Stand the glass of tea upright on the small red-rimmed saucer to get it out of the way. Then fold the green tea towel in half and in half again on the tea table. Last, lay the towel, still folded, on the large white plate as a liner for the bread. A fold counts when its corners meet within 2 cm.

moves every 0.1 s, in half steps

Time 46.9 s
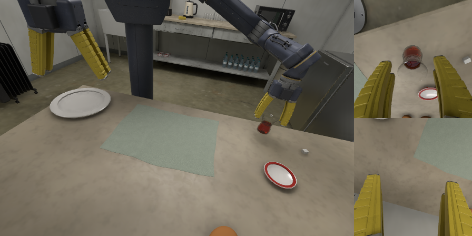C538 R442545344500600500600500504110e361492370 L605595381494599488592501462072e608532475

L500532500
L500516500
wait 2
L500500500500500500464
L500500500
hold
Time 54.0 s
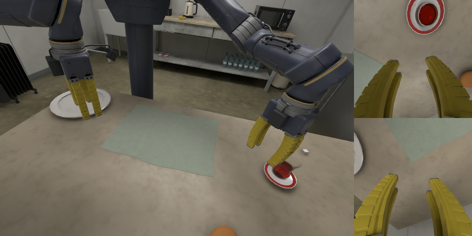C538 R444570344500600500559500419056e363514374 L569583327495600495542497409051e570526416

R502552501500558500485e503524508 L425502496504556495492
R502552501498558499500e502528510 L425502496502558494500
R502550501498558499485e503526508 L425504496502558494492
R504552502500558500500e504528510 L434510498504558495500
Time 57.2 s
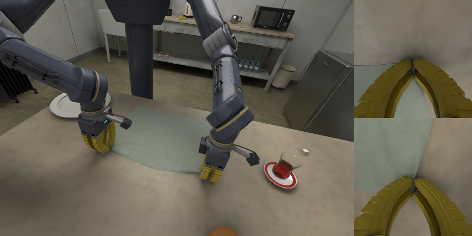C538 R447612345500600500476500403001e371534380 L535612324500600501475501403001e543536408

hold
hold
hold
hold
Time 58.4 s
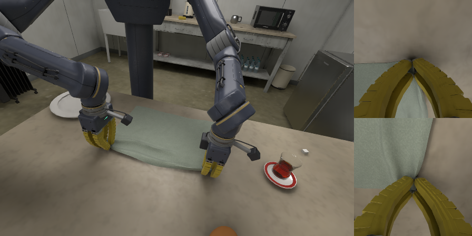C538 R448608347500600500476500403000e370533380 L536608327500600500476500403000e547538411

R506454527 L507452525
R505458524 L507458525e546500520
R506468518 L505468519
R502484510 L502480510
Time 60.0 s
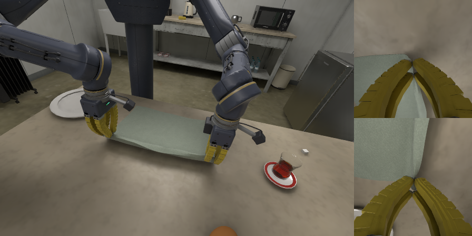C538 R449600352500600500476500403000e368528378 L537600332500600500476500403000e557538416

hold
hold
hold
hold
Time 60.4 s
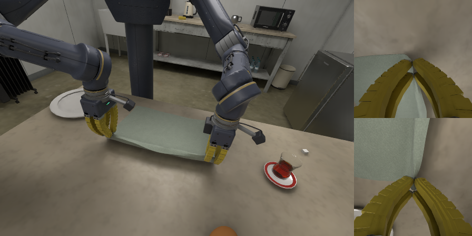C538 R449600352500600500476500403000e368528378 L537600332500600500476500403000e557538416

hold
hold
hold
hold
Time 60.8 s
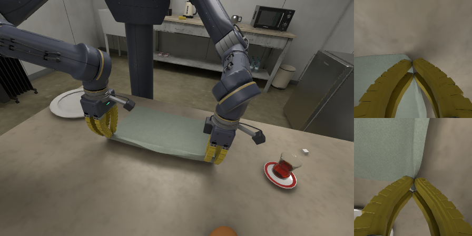C538 R449600352500600500476500403000e368528378 L537600332500600500476500403000e557538416

hold
hold
hold
hold
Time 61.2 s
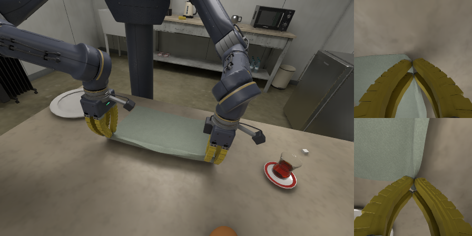C538 R449600352500600500476500403000e368528378 L537600332500600500476500403000e557538416

hold
hold
hold
hold
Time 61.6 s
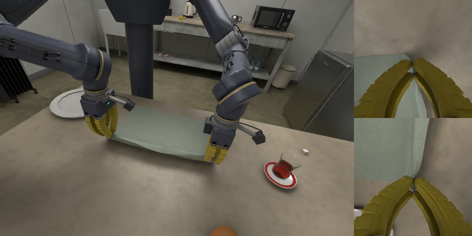C538 R449600352500600500476500403000e368528378 L537600332500600500476500403000e557538416

hold
hold
hold
hold
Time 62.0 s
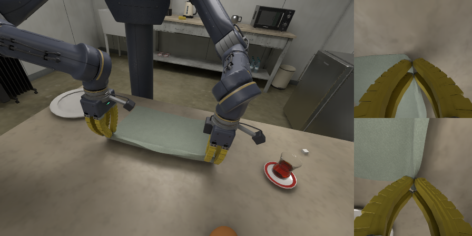C538 R449600352500600500476500403000e368528378 L537600332500600500476500403000e557538416

hold
hold
hold
hold
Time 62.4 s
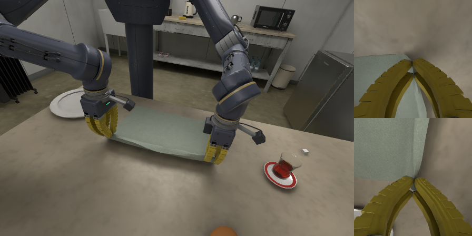C538 R449600352500600500476500403000e368528378 L537600332500600500476500403000e557538416

hold
hold
hold
hold
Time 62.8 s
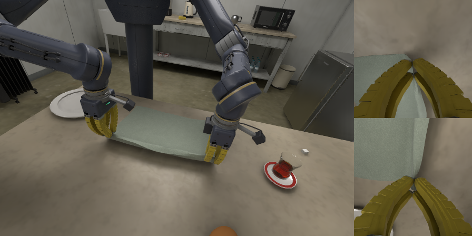C538 R449600352500600500476500403000e368528378 L537600332500600500476500403000e557538416

hold
hold
hold
hold
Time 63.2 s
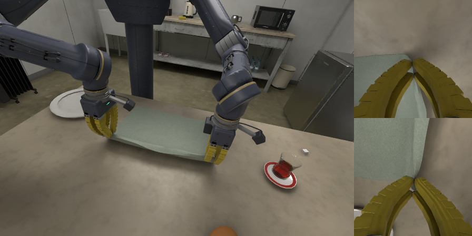C538 R449600352500600500476500403000e368528378 L537600332500600500476500403000e557538416

hold
hold
hold
hold
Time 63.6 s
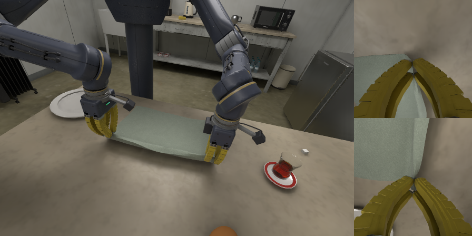C538 R449600352500600500476500403000e368528378 L537600332500600500476500403000e557538416

hold
hold
hold
hold
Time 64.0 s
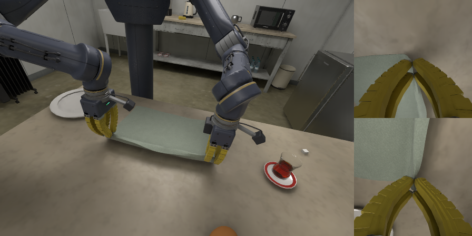C538 R449600352500600500476500403000e368528378 L537600332500600500476500403000e557538416

hold
hold
hold
hold
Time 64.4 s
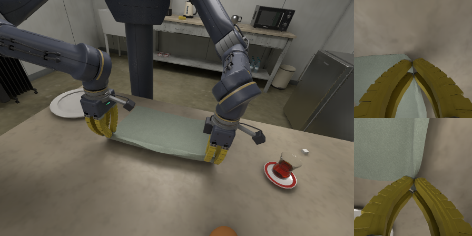C538 R449600352500600500476500403000e368528378 L537600332500600500476500403000e557538416

hold
R504486515 L504486515
R509470534 L510472533
R515454552 L516456550499498502500
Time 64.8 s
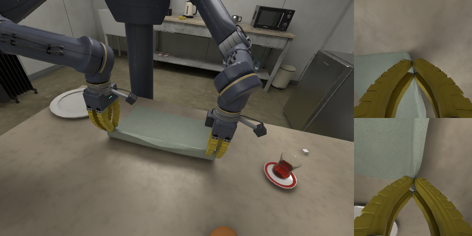C538 R450596357500600500476500403000e367527378 L539596337500600500476500403000e561539419

R517446562500498500500 L517446562
R519440569 L522440570
R521440574 L522440575
R524452582e521494492 L524452582502498501500
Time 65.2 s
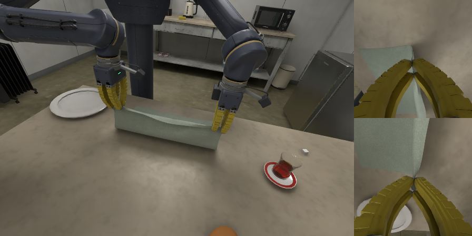C538 R454584370501600499477499403000e368523376 L543584350500600499476499403000e577537429

R525472589e528496490 L526472587
R523506588502498501500e534502493 L525506589
R523536584e536512496 L525536585
R521556578e538524503 L523556579
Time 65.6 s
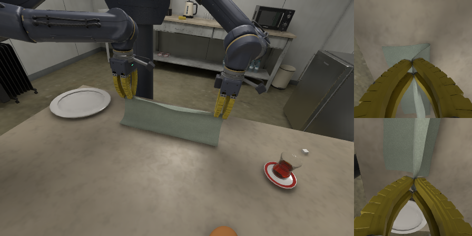C538 R460586392500600499477499403000e374524375 L549586371500600499477499403000e590537444

R520564571e537528505 L521566572
R516568564e534530508 L517568562502498501500
R515564552e530526506 L515564552
R508550536e524514504 L510550537
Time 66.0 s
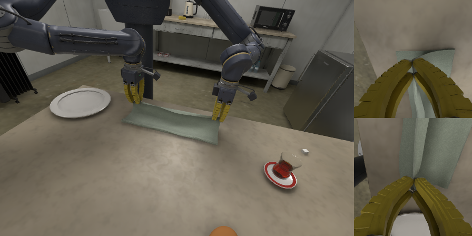C538 R463599403500600499477499403000e382530376 L552599383500600500478500402000e594545458

R505534524e516510503 L507534525
R502516512e506508502 L503518512
R500504504
hold
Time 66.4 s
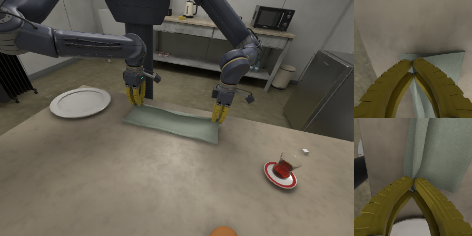C538 R464603407500600500477500403000e384531376 L553603386500600500478500402000e594547462

hold
hold
hold
hold
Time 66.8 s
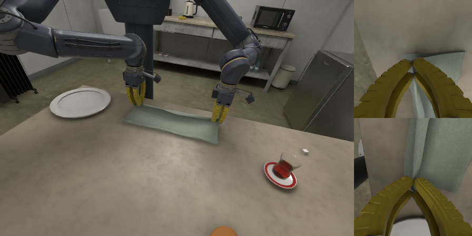C538 R464603407500600500477500403000e384531376 L553603386500600500478500402000e594547462

hold
hold
hold
hold
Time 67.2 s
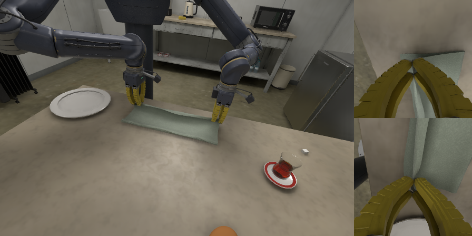C538 R464603407500600500477500403000e384531376 L553603386500600500478500402000e594547462

hold
hold
hold
hold
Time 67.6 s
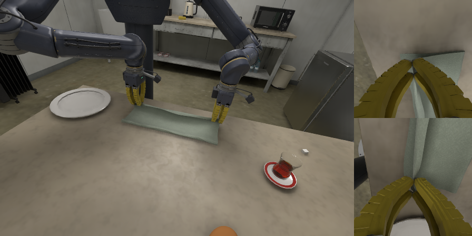C538 R464603407500600500477500403000e384531376 L553603386500600500478500402000e594547462

hold
hold
hold
hold
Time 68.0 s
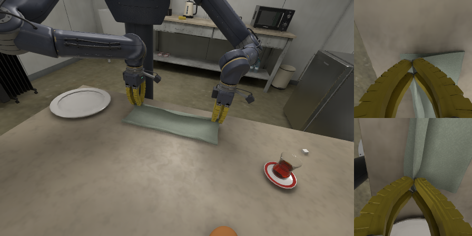C538 R464603407500600500477500403000e384531376 L553603386500600500478500402000e594547462

hold
hold
hold
hold
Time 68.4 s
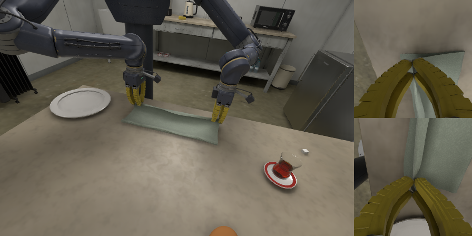C538 R464603407500600500477500403000e384531376 L553603386500600500478500402000e594547462

hold
hold
hold
hold
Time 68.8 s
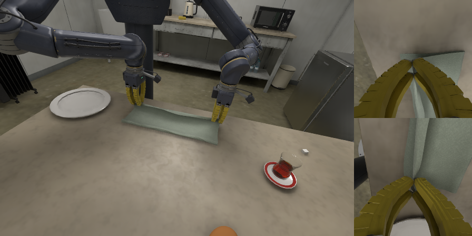C538 R464603407500600500477500403000e384531376 L553603386500600500478500402000e594547462

hold
hold
hold
hold
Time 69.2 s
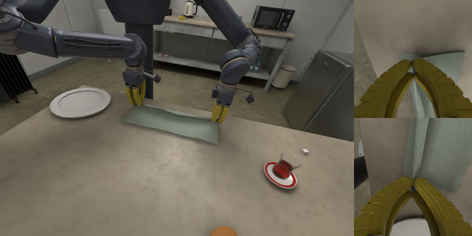C538 R464603407500600500477500403000e384531376 L553603386500600500478500402000e594547462

hold
hold
hold
hold
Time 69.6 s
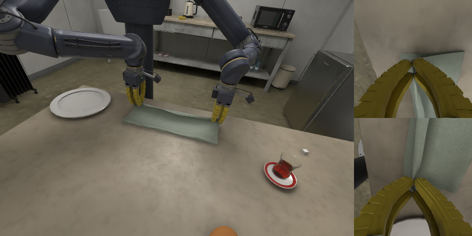C538 R464603407500600500477500403000e384531376 L553603386500600500478500402000e594547462

hold
hold
hold
hold
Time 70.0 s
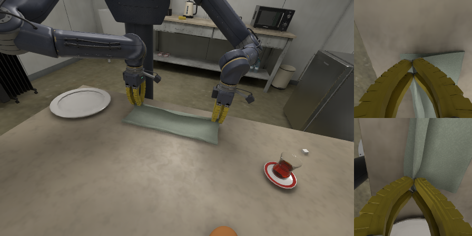C538 R464603407500600500477500403000e384531376 L553603386500600500478500402000e594547462

hold
hold
hold
hold
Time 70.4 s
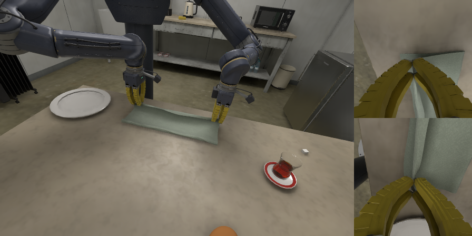C538 R464603407500600500477500403000e384531376 L553603386500600500478500402000e594547462

hold
hold
hold
hold
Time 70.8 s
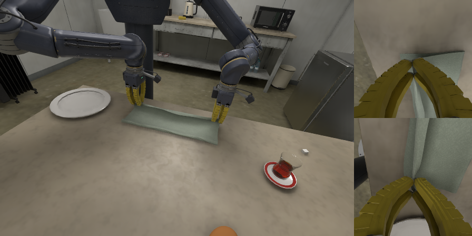C538 R464603407500600500477500403000e384531376 L553603386500600500478500402000e594547462

hold
hold
hold
hold
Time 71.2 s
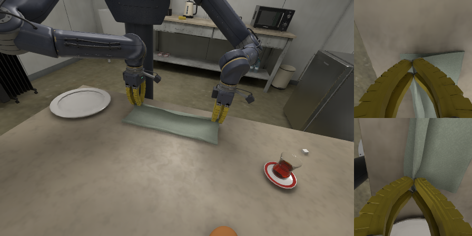C538 R464603407500600500477500403000e384531376 L553603386500600500478500402000e594547462

hold
hold
hold
hold
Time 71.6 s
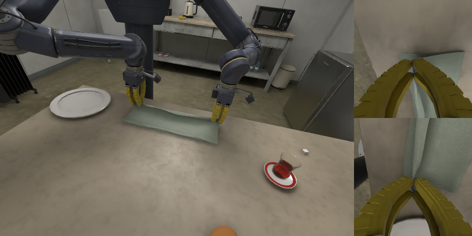C538 R464603407500600500477500403000e384531376 L553603386500600500478500402000e594547462

hold
hold
hold
hold
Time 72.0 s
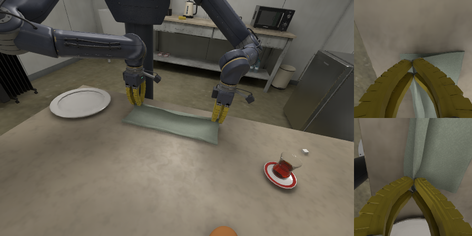C538 R464603407500600500477500403000e384531376 L553603386500600500478500402000e594547462

hold
hold
hold
hold
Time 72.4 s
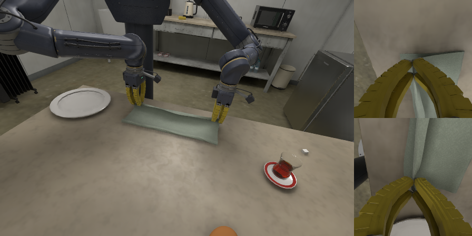C538 R464603407500600500477500403000e384531376 L553603386500600500478500402000e594547462

hold
hold
hold
hold
hold
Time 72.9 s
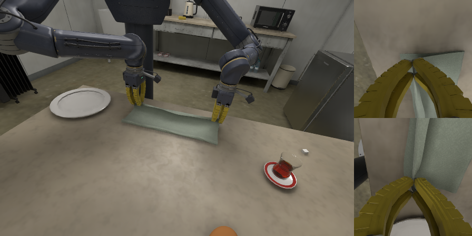C538 R464603407500600500477500403000e384531376 L553603386500600500478500402000e594547462

hold
hold
hold
hold
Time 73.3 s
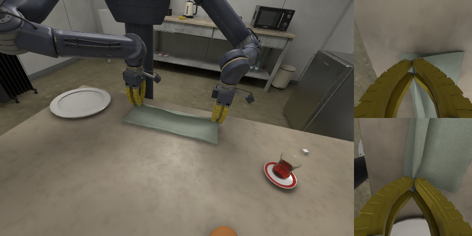C538 R464603407500600500477500403000e384531376 L553603386500600500478500402000e594547462

hold
hold
hold
hold
hold
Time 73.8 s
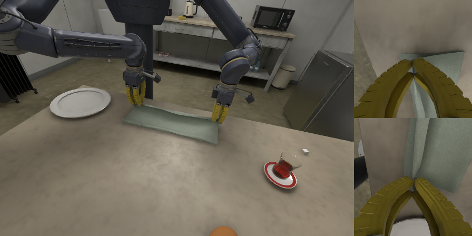C538 R464603407500600500477500403000e384531376 L553603386500600500478500402000e594547462

hold
hold
hold
hold
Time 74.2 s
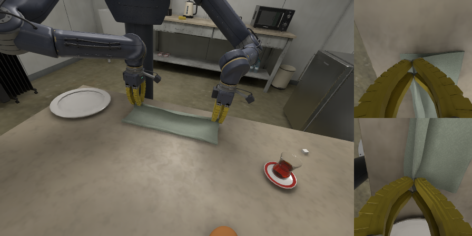C538 R464603407500600500477500403000e384531376 L553603386500600500478500402000e594547462

hold
R503514508502498501500 L503514508
R507528514 L508528517
R507530514 L509530519500498500500
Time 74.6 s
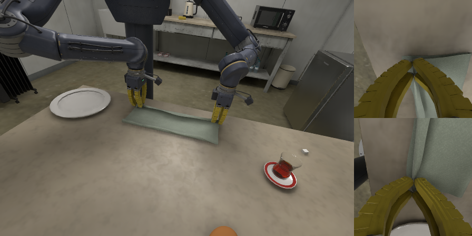C538 R465607409500600501478501402000e385533377 L554607389500600500478500402000e594548464

R504524510498500499540e512506503 L506522516500498500540
R501514507498500499540 L502512510500500500540
R501504503500500500540 L501504503500500500540
R500500500500500500540 L500500500500500500540
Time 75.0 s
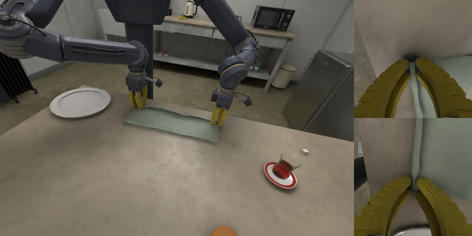C538 R465610410500600500478500402015e387534378 L554610390500600500479500402018e594549467

R500500500500500500537 L500500500500500500534
hold
hold
hold
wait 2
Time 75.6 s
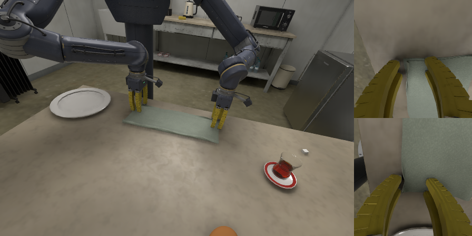C538 R465610410500600500478500402047e387534378 L554610390500600500479500402047e594549467

R501476498 L500480500
R499454497500496500497 L503458499
R497456492500480500500 L518442488
R492470488500462500500 L535438478
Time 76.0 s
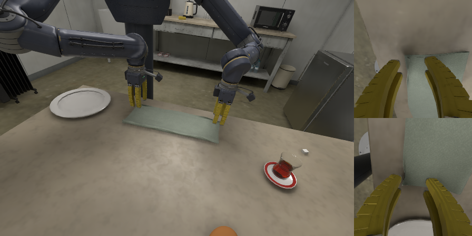C538 R465603409500600500485500401047e387529375 L556602389500600500479500402047e597545465

R494482484500450500500 L557438463
R493492486502442501492 L573440455e516462478
R491496485502440501500 L581442452e512464477
R490498483500440500496 L582442450e511462474
